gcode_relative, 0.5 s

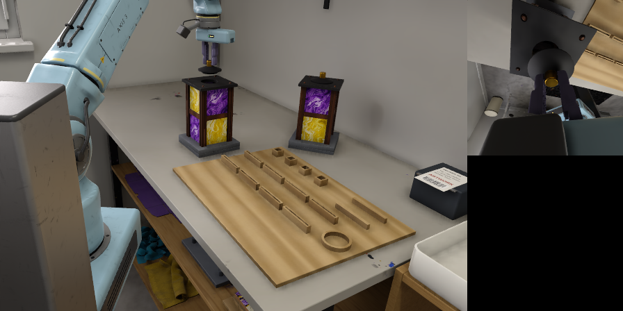R 662 -197 268, -1 0 -100, -45 -89 1, 16. Base. Camera -494 -298 504, 91 1 -42, 3 -100 3

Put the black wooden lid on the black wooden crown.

G91 G1 X4.5 Y1.4 Z-18.6 A0.2 B-0.2 C0.4 S9.5
